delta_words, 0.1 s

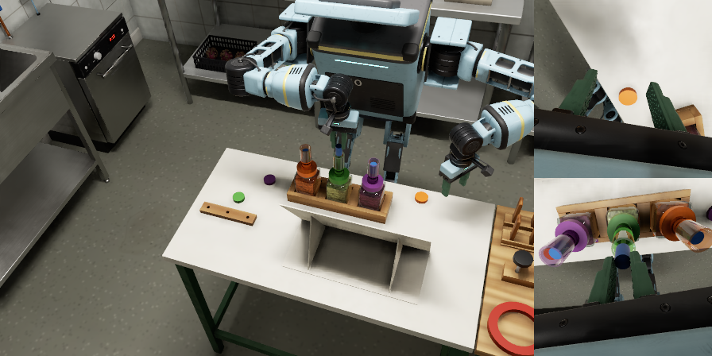R 94 1136 1132, 0 100 0, -96 0 26, 19. L 442 1287 1056, 0 100 0, -85 0 -52, 62. Base. Camera 1410, -8 74 66, 99 11 0

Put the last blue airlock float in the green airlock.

R left 1 down 27 away 2 tipaway 0 close 9 L right 0
